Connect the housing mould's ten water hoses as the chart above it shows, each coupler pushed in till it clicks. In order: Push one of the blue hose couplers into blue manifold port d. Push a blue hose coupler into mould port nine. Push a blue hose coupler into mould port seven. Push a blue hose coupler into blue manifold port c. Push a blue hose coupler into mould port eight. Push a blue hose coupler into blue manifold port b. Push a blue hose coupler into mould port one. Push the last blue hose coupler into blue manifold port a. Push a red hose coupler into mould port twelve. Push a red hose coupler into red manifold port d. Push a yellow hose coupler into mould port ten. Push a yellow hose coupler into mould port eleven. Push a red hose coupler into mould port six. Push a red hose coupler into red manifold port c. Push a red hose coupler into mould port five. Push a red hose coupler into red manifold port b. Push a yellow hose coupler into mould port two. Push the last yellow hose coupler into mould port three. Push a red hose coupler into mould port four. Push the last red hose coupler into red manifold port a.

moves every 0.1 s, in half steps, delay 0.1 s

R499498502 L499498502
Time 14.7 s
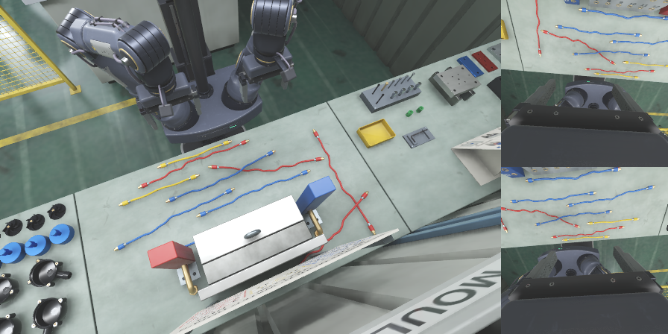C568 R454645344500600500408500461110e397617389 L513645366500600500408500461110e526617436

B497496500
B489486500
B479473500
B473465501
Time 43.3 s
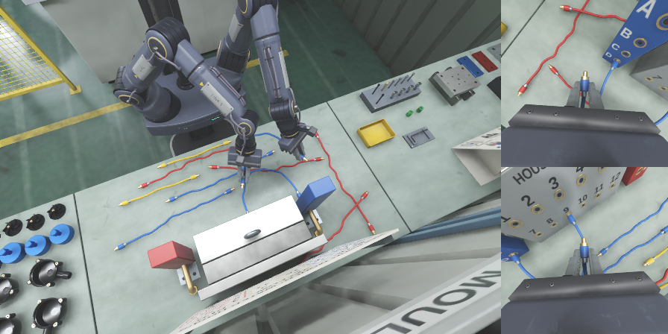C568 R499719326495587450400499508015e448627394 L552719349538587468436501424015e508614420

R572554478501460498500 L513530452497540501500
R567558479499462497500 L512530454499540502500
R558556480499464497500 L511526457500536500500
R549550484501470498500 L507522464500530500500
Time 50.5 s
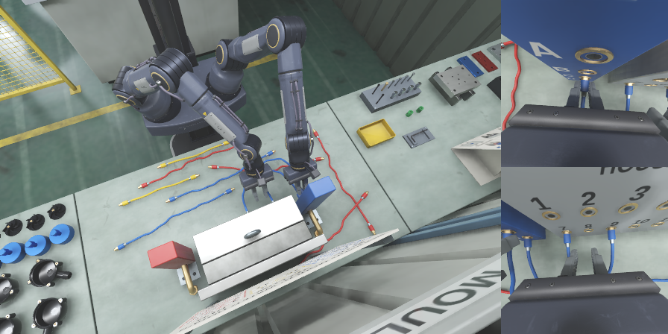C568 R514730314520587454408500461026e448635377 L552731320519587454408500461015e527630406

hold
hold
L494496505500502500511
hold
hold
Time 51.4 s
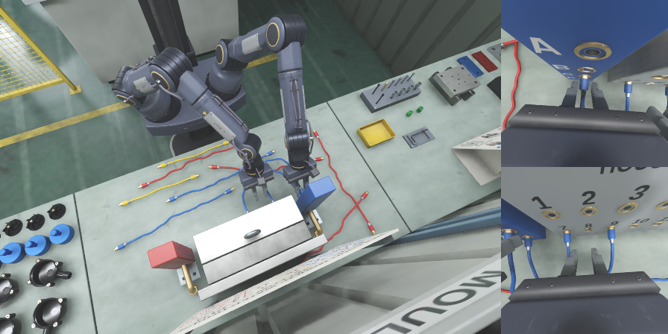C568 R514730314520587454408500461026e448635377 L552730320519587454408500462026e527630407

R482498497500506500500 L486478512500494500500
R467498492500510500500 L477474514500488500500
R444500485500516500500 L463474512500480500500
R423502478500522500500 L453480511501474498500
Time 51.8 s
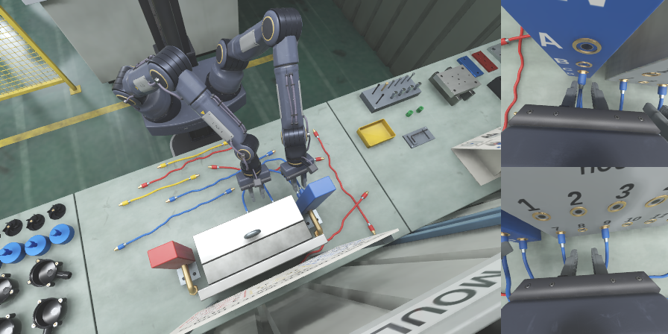C568 R509730313517587453406500466026e448634378 L549726322522587455410500456026e524626408

R408504474500528500500 L445488508501468498500
R397504468500532500500 L442492505500464500500e422486474
R392504469500534500500 L442498505500462500500e425494473
R392504469500534500500 L442500505500462500500
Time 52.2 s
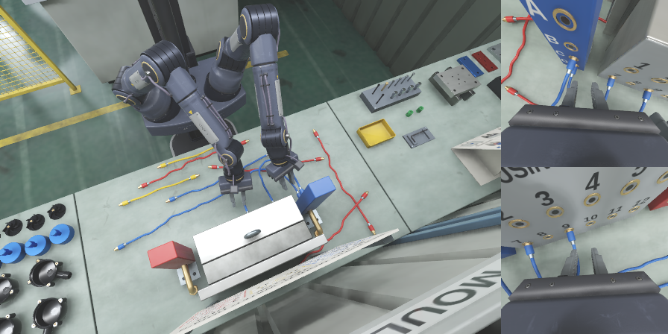C568 R490731307508587451401501486026e444630379 L538724324531587461423500436026e508621405

R390504468500534500500 L438504506501462498500
R390504468499534502500 L440504504501460498500
R390506468499534502500 L440506504500460500500
R396506470500532500500 L442506505500462500500
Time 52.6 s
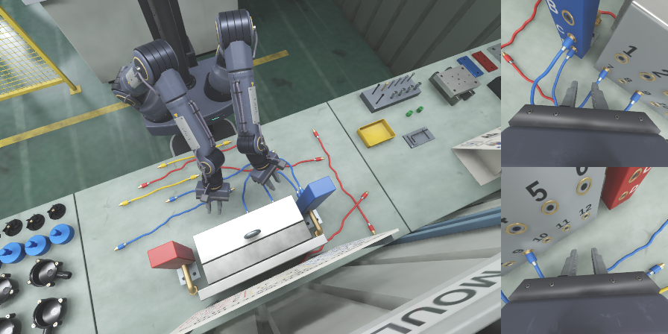C568 R470732301497587450400500508026e441628378 L527725324541587471441500419026e492622399

R392506469500534500500e479498473 L439510506500462500500
R390506468500534500500e478500470 L439512506500462500500
R394506469499532502500e482504471 L444512506500462500500
R394508471499534502500 L442514505500462500500
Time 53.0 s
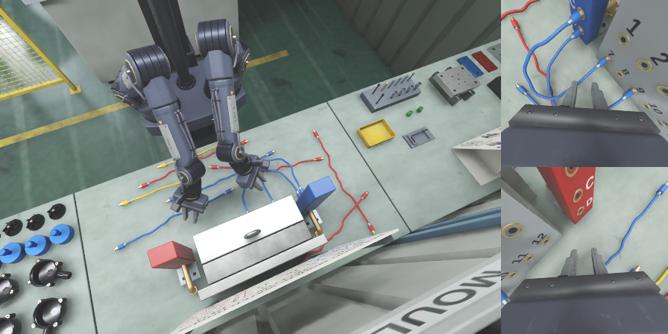C568 R446734293484587453406501534026e437627373 L514727325548587484468500405026e479625395

R394508471500534500500 L442514505500462500500
R394508469500534500500 L444516506500462500500
R396508470500532500500 L444518506500462500500
R398510473499532502500 L446522506500464500500
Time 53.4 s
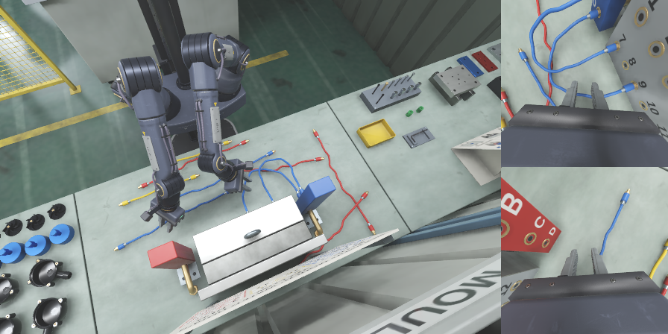C568 R423736286473587459417500556026e432629366 L501730326550586498496500400026e469631390

R396512472498532499500 L446524506500464500500
R398514471498532499500 L448526507500462500500
R396514470500534500500 L450528507500462500500
R400516471499532502500 L452530506499464502500
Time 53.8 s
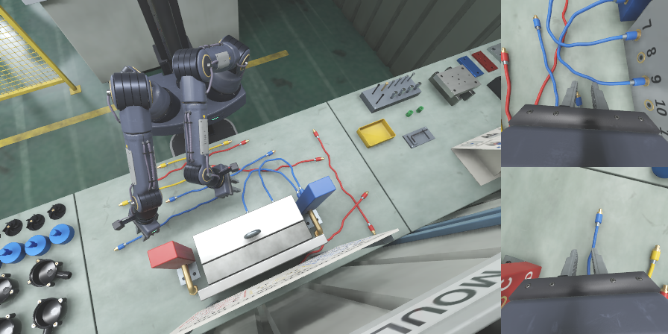C568 R402739280464587466432501574026e426633357 L490736327549586512523500403026e462639385

R409514476500530500500 L458528506499466502500
R426512481500524500500 L467524505500472500500
R448508486500518500500 L477518506500480500500
R467506492499510502500 L486512504500488500500
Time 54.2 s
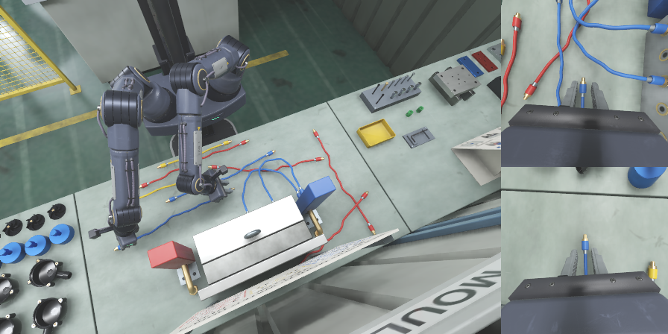C568 R384742274458587474448500586026e420638348 L482742327545586522544500410026e458648381

R486500498 L493504502500494500500
R495498503
L501498503499500502500
L501498503
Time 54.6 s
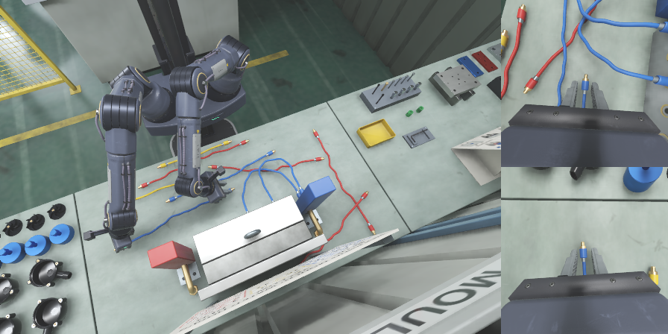C568 R381743274456587476451500587026e418640346 L480743328544586524548500412026e457650380

hold
hold
R503498503500502500500
L503498503
R504496501
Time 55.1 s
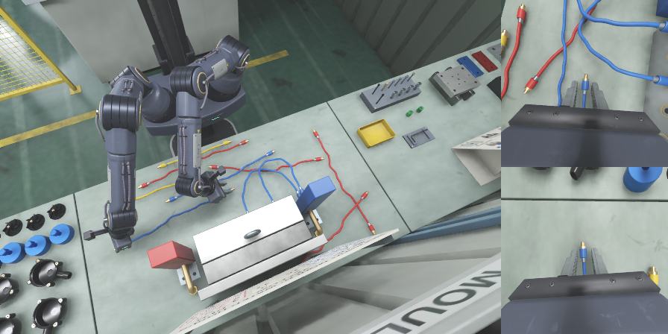C568 R381743274456587476451500587026e418640346 L480743328544587524548500412026e458650380

hold
hold
hold
R500512500 L501514503
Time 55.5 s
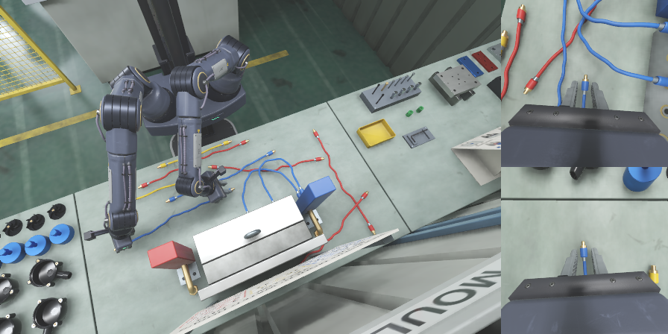C568 R381743273456587476452500587026e419641346 L481743328544587524548500412026e458650380

R501526498 L501528503
R501538498500502500500 L502540501
R500540500 L502542501
R499536502 L501536503
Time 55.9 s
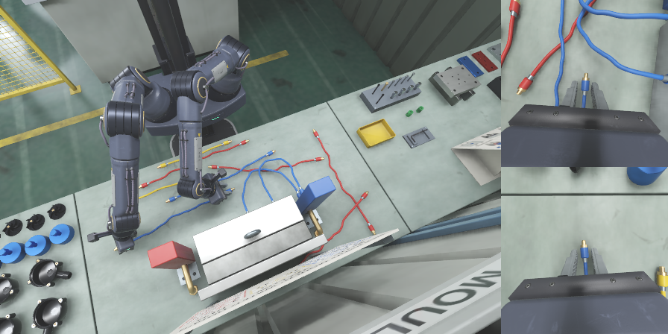C568 R381749273456587476452500588026e419644344 L481749327544587524548500412026e457653378

R502522501 L501522503
R502508501 L501510503
R501502503
hold
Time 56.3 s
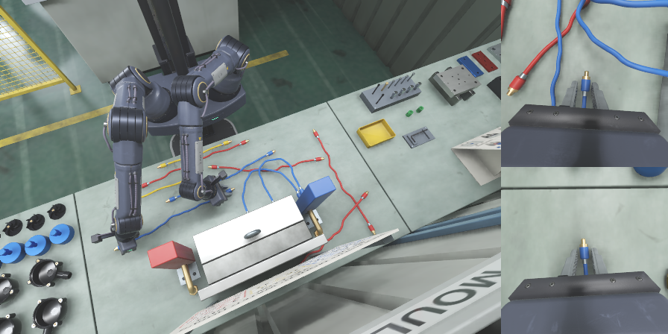C568 R381753273456587476452500588026e420648342 L481753327544587524548500412026e457656377

R501502503500500500474 L501500503500500500474
hold
hold
hold
hold
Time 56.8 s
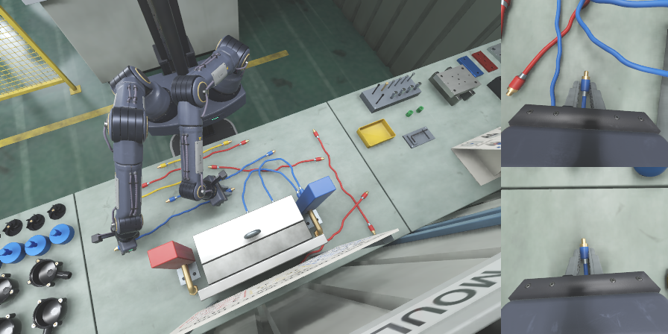C568 R381753272456587476452500588015e420648342 L481753327544587524548500412016e457656377

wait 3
R503494505 L499494502
R505484506 L497484501
R506464506 L494464498
R508444507 L494444498
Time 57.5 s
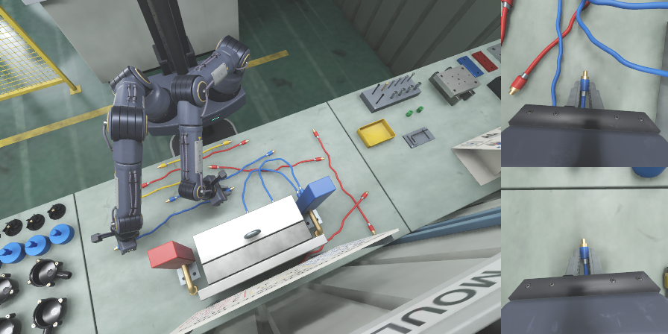C568 R381751273456587476452500588015e420647342 L480751327544586524548500412015e457656377

R514424509500498500500e487452529 L496426499500502500500
R522414511500496500500 L503416499500506500500
R538414514500488500500 L515418500500514500500
R555420519500482500500 L526426504500520500500
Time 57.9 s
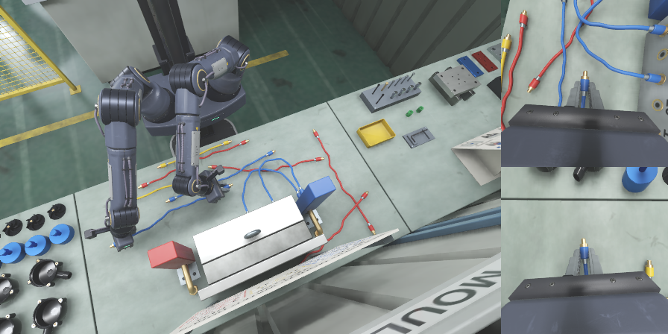C568 R385736274457587475450500587015e419637349 L480736326545587523545500411015e458648381

R576432526500474500500 L537440503500528500500
R592444528500470500500 L543452503500536500500
R603454532500466500500 L549460503500538500500
R607458533500466500500 L553462504500540500500
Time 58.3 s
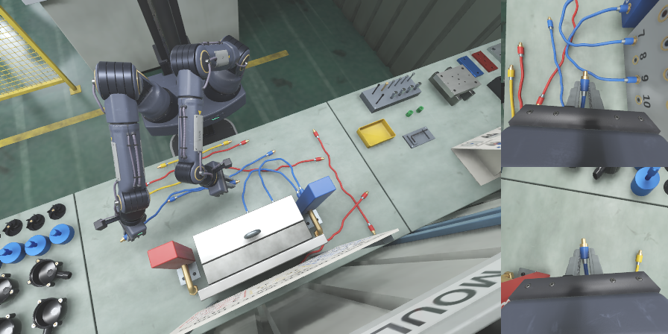C568 R401723279463587467434501575015e420627360 L488725327549586513524500403015e461638387

R606464535500466500500 L555466504500538500500
R608472536500466500500 L555468504500538500500
R609478534500466500500 L558472503500538500500
R613482535500466500500 L560474504500540500500
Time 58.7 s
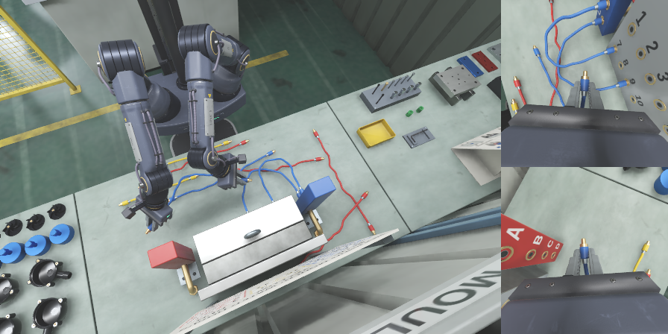C568 R423717286472586458418500557015e423621371 L499718327550586499497501400015e467628394

R610488536500466500500 L560478504497540501500
R612496537501466498500 L558480503497538501500
R612502537501466498500 L560482504500538500500
R611508534500466500500 L561484504500538500500
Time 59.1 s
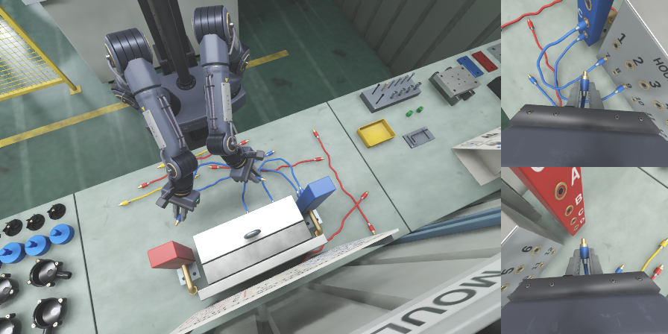C568 R447715293483587453406501535015e427619378 L512714327547587484468500405015e477620401

R608514536500466500500 L561486504500538500500
R610520536501464498500 L561488504500540500500
R608526536501464498500 L560492502500540500500
R605532534500466500500 L561496504500538500500
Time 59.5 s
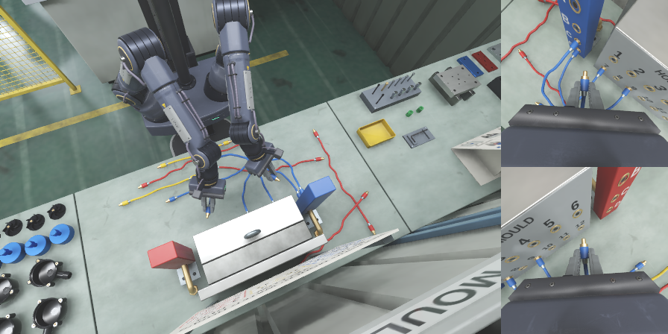C568 R470719300495587450400500510015e433621380 L525712328541587472443500418015e490616408

R603538534500466500500 L560500504498538499500
R603544534501466498500 L560502504498538499500
R599550533501466498500 L560508504500540500500
R593552531501466498500 L555514504500538500500
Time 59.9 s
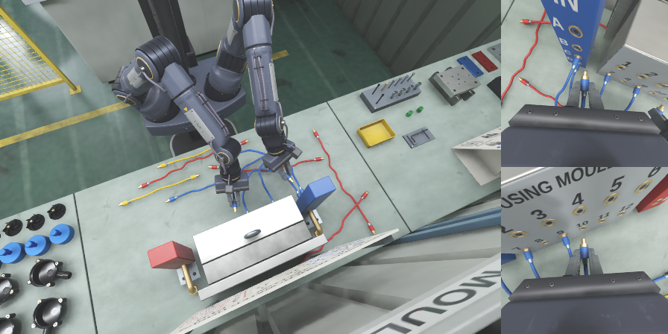C568 R492727307507587451401500486015e442628380 L538712328532586461422500437015e504615413

R582552527500468500500 L549518505499536502500
R568546523498472499500 L537518503500530500500
R549534517499480497500 L527514502500522500500
R530522511501488498500 L512508502500514500500
